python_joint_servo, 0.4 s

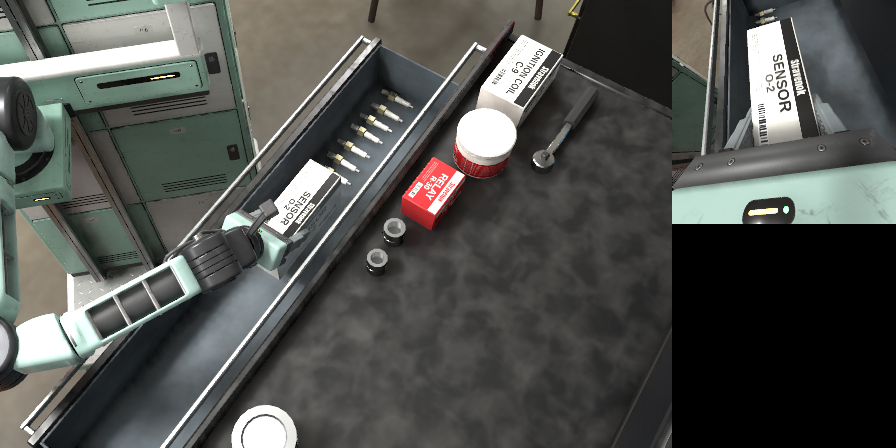R joints 8 100 86 118 106 -47 -35, 394 317 148, -54 54 -64, 71 71 0, 69. Torso joints 656. Camera 1034 302 1324, -47 8 -88, 18 98 -1
arm.servo_j([0.136, 1.739, 1.507, 2.062, 1.843, -0.821, -0.606])
arm.gripper.move(0.069)
torso.move(0.656)

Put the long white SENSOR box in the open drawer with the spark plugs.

arm.servo_j([0.141, 1.840, 1.377, 2.000, 1.762, -0.764, -0.699])
arm.gripper.move(0.065)
